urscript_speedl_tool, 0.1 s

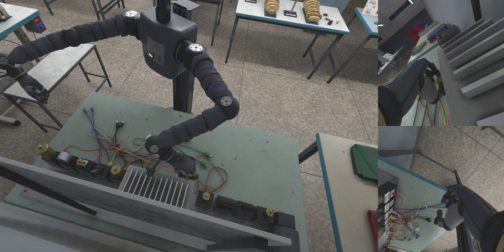R -681 709 621, 84 34 -41, -31 94 15, 10, tips 18 29 107, 18 65 108, 6 43 74, -10 41 66, -22 40 59. L 40 766 257, 23 96 -18, -93 27 23, 1, tips 18 -36 105, 18 -58 108, 7 -45 63, -10 -42 57, -22 -41 51. Base. Camera 862, 4 82 57, 100 -5 0

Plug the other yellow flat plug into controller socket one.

speedl(in_tool([0.000, 0.000, 0.000, 0.00, 0.00, 0.00]), a=5) # right
rq_move(227) # right
set_thumb([0.000, 0.000, 0.000]) # right
set_index([0.000, 0.000, 0.000]) # right
set_middle([0.000, 0.000, 0.000]) # right
set_ring([0.000, 0.000, 0.000]) # right
set_little([0.000, 0.000, 0.000]) # right
speedl(in_tool([0.000, 0.000, 0.000, -0.03, -0.08, -0.03]), a=5) # left
rq_move(255) # left
set_thumb([0.000, 0.000, 0.000]) # left
set_index([0.000, 0.000, 0.000]) # left
set_middle([0.000, 0.000, 0.000]) # left
set_ring([0.000, 0.000, 0.000]) # left
set_little([0.000, 0.000, 0.000]) # left
set_base([0.000, 0.000, 0.00])
